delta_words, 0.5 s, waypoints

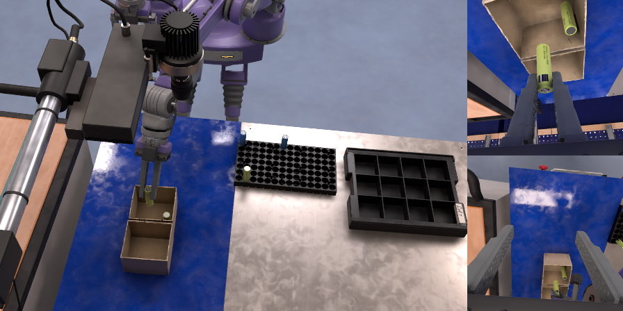R -201 1025 1137, 0 100 0, 100 0 -8, 80. L -157 1215 812, -12 82 -56, 98 0 -21, 17. Camera 1368, 4 79 61, 100 -5 0

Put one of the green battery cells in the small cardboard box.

R right 0 L left 1 down 55 away 1 close 9
